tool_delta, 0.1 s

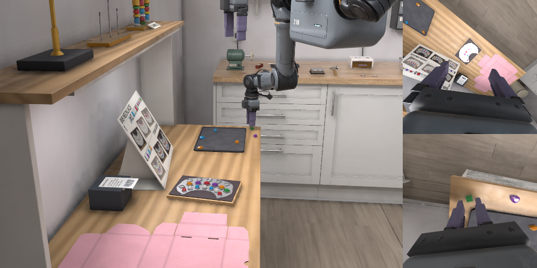R 238 674 2134, -1 100 -1, 24 0 -97, 27. L 105 170 1472, 0 100 0, 30 0 -95, 94. Base. Camera 709, 0 32 95, 100 1 0

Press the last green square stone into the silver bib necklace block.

R505497503500500500500 L500500500 B500500500
